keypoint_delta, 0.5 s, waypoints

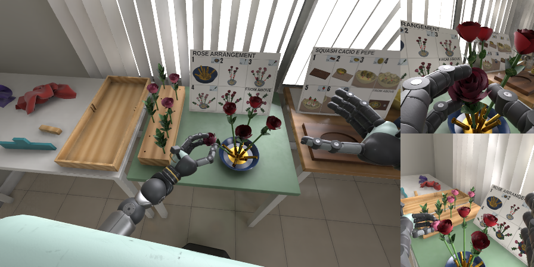R 288 332 288, -73 7 68, 67 -14 73, 126, tips 0 -75 145, 23 74 147, 0 74 147, -23 74 147. L 22 537 367, 69 -8 72, 71 -10 -70, 44, tips 0 33 145, 23 -5 145, 0 -29 147, -23 -12 147. Base. Camera 739, 0 80 60, 100 0 0

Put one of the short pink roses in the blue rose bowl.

R500500500500500500500500500 L506511503489501510510498490t500492498i500499500m500507498r500504499
